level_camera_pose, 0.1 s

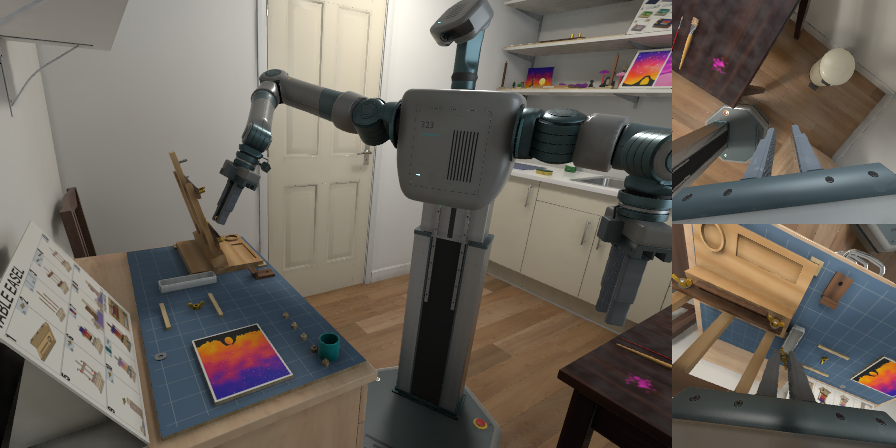R -323 336 1036, -39 89 -23, 70 12 -70, 14. L 475 306 547, 0 100 0, -27 0 -96, 30. Base. Camera 1324, 2 31 95, 100 -5 0
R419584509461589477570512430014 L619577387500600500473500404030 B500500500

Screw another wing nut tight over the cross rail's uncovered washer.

R413577527447578467564512424000
